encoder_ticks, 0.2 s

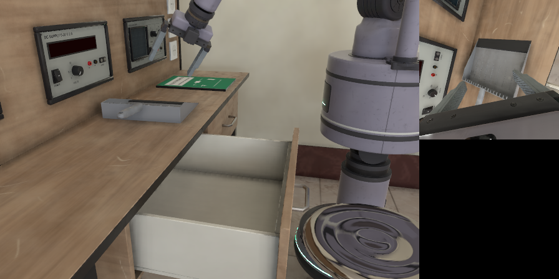R joints -35 43 87 -61 42 -54, 609 256 918, 56 -16 -81, -76 -48 -43, 110. Torso joints 80. Camera 238 1192 1083, 25 -89 -37, -96 -26 -1
1654,2539,3042,1352,2524,1434,110,80

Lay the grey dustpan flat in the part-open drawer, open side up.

1663,2565,2999,1462,2469,1431,70,80
